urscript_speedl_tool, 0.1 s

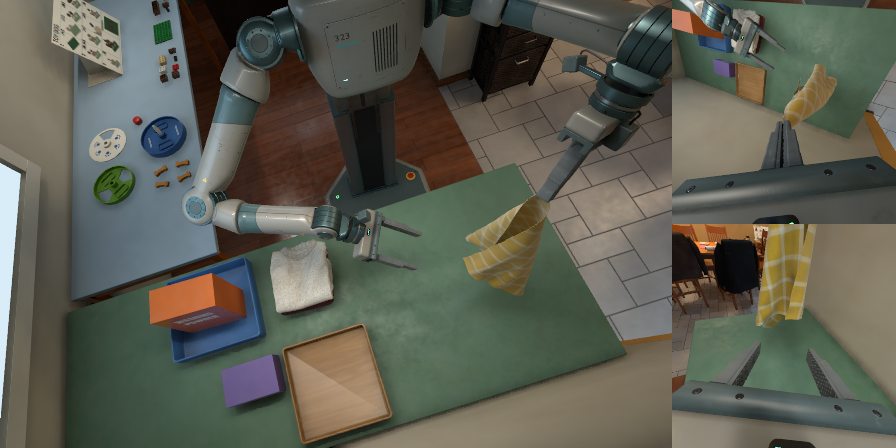R 57 984 317, 84 52 -16, -19 0 -98, 85. L 279 640 301, -28 90 -35, 73 43 53, 2. Base. Camera 1244, -15 91 38, 99 16 0

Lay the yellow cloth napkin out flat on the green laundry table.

speedl(in_tool([-0.003, 0.007, 0.008, 0.00, 0.05, -0.04]), a=5) # right
rq_move(85) # right
speedl(in_tool([0.006, 0.006, -0.006, -0.13, -0.01, 0.46]), a=5) # left
rq_move(247) # left
set_base([0.000, 0.000, 0.00])
